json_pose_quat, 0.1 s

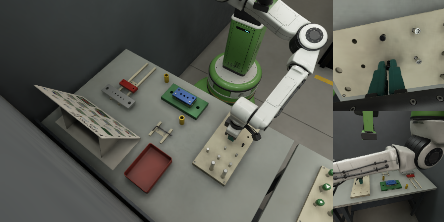R 656 301 54, 0 0 -100, 100 0 0, 9. Base. Camera 1148 389 993, -39 -37 -85, -61 79 -6
{"arm": {"position": [0.656, 0.301, 0.054], "rotation": [0.001, -0.705, -0.709, 0.000], "gripper": 0.009}, "base": [0.000, 0.000, 0.000]}

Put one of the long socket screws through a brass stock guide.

{"arm": {"position": [0.656, 0.301, 0.059], "gripper": 0.000}}
